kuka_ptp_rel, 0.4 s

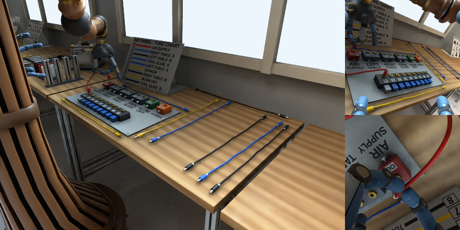R joints -59 26 10 64 -5 -90 41, 474 272 90, 0 0 -100, 99 16 0, 0, tips 0 -9 164, 116 0 177, 0 11 164, -115 0 177. L joints 13 -56 33 98 126 -90 33, 123 298 244, 84 -55 2, -19 -26 95, 195, tips 0 110 179, 110 0 179, 0 -109 179, -109 0 179. Torso joints 622. Camera -220 -1006 505, 63 64 -44, 72 -70 0

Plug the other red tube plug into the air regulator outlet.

R: PTP_REL {A1 0.08, A2 0.05, A3 -0.01, A4 -0.54, A5 0.00, A6 0.50, A7 -0.03}
R: GRIP(0.0)
